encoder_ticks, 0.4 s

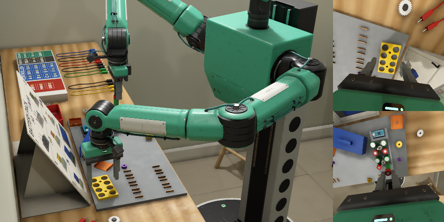R joints -42 134 42 124 112 -65 78, 466 -244 987, 0 0 -100, -31 -95 0, 17. L joints 90 16 -95 69 -89 85 -49, 703 59 900, 0 0 -100, 98 -20 0, 70. Torso joints 580. Camera 1294 1138 1767, -54 -71 -46, -81 59 3
1569,3573,2522,3464,3323,1304,2935,17,3072,2232,973,2835,1039,3020,1493,70,580

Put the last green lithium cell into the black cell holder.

1538,3582,2500,3473,3281,1346,2955,0,3072,2233,973,2835,1039,3020,1493,70,580
